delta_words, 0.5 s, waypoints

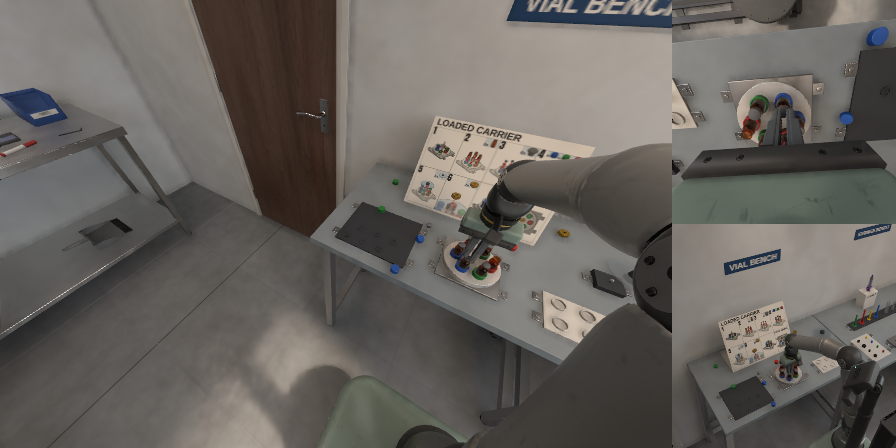R 347 469 344, 0 100 0, -86 0 52, 7. Base. Camera 557, 0 72 69, 100 0 0

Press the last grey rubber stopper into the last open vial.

R left 19 up 11 away 95 cw 14 open 34 B500500500
